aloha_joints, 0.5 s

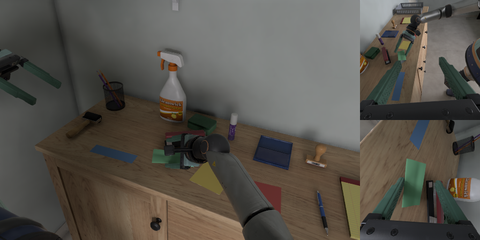R joints 57 39 -62 90 -94 45 -91, 561 -63 51, 38 71 -60, 65 26 72, 66. L joints 43 63 -11 114 -56 79 -33, 385 183 284, 15 -87 -46, -98 -18 2, 80. Torso joints 329. Camera 2 -346 576, 77 34 -54, 42 -91 1
[0.759, 1.098, -0.194, 1.988, -0.975, 1.384, -0.575, 1.00, 0.990, 0.687, -1.083, 1.566, -1.635, 0.789, -1.581, 0.82, 0.329]

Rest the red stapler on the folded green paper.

[0.758, 1.098, -0.194, 1.987, -0.975, 1.384, -0.576, 1.00, 0.994, 0.799, -1.081, 1.733, -1.635, 0.856, -1.464, 0.82, 0.329]
